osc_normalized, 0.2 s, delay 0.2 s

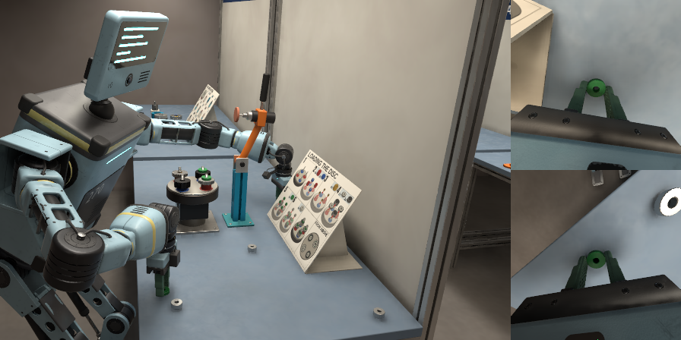R 363 -195 15, 0 0 -100, 0 100 0, 33. L 629 487 14, 0 0 -100, -50 87 0, 32. Base. Camera 713 -1197 719, -11 94 -32, 99 14 6

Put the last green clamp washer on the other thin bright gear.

[0.007, -0.001, 0.133, -0.002, 0.002, -0.007, 1.00, -0.012, 0.025, 0.117, 0.000, 0.000, 0.000, 0.99, 0.000, 0.000, 0.000]
